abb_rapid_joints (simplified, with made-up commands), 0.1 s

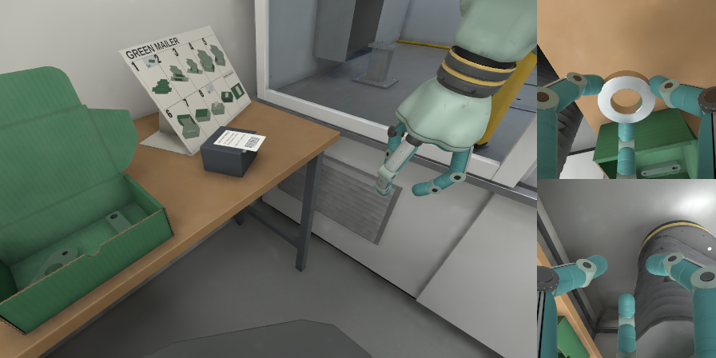R joints 117 57 -76 124 -113 132 29, 368 -254 168, 16 6 -99, -98 9 -15, 44, tips 0 -30 146, 26 15 147, -26 15 146. L joints 133 84 -105 119 -132 148 28, 314 446 98, 0 1 -100, 64 77 1, 48, tips 0 32 146, 28 -16 146, -28 -16 146. Torso joints 177. Base. Camera 108 -13 405, 77 -13 -62, -17 -99 0
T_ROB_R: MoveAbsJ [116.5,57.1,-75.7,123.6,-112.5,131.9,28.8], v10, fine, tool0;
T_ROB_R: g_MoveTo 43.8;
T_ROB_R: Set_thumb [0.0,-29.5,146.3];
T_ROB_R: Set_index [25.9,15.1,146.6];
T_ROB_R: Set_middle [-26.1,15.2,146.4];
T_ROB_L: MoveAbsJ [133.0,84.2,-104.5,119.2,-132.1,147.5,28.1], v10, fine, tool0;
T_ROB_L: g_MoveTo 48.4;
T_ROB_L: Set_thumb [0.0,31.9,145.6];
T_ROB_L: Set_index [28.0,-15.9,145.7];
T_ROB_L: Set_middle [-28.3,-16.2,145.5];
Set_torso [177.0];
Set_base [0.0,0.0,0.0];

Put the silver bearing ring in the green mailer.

T_ROB_R: g_MoveTo 43.7;
T_ROB_R: Set_thumb [0.0,-29.6,146.4];
T_ROB_R: Set_index [26.2,15.0,146.1];
T_ROB_R: Set_middle [-25.5,15.5,146.4];
T_ROB_L: MoveAbsJ [127.6,76.4,-98.5,121.9,-120.8,139.6,42.2], v400, fine, tool0;
T_ROB_L: g_MoveTo 33.9;
T_ROB_L: Set_thumb [0.0,12.3,137.7];
T_ROB_L: Set_index [2.7,-1.4,133.0];
T_ROB_L: Set_middle [-3.2,-2.2,134.5];
Set_base [-0.2,-0.1,0.0];
